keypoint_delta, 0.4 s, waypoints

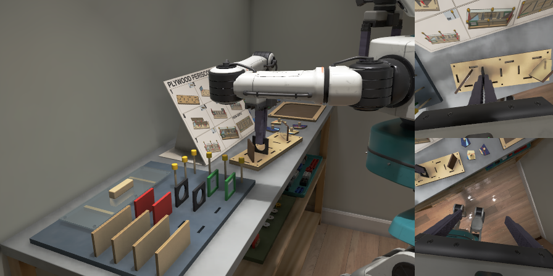R 553 188 1216, 0 100 0, 88 0 48, 128. L 167 420 1148, 0 100 0, 61 0 79, 5. Base. Camera 483, -1 34 94, 100 2 0

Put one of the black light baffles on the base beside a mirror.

L500501500509501512491501488 B500500500
